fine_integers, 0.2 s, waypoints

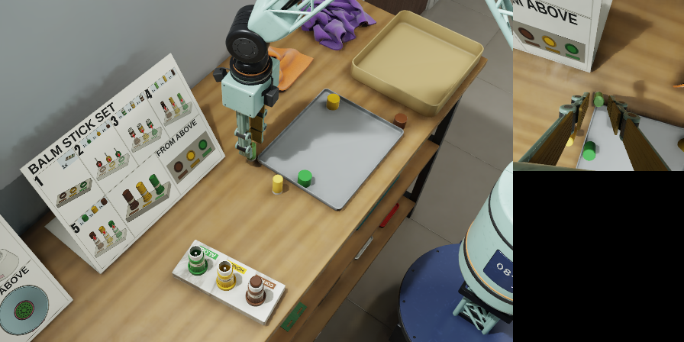R 319 -667 68, 0 0 -100, -99 -15 0, 42. Camera 1027 -110 1194, -47 -35 -81, -61 79 1
31939,-66695,6816,-23823,20463,-4,4214

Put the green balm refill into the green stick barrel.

31942,-66702,6797,-23830,20477,6,214
